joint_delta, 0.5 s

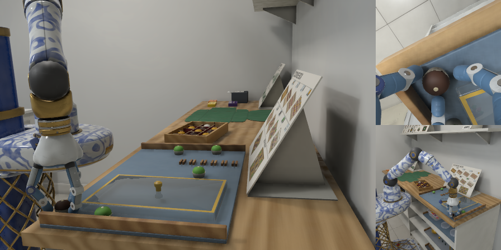R joints 57 44 -1 87 1 49 -90, 348 -446 28, 1 0 -100, 85 53 1, 43, tips 0 -29 147, 25 14 146, -26 14 147. Torso joints 505. Base. Camera 729 -1019 307, -20 96 -19, 98 19 -4

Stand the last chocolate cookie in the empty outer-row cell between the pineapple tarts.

R503501500499500500497474t500509500i493497500m509495500 B500500500
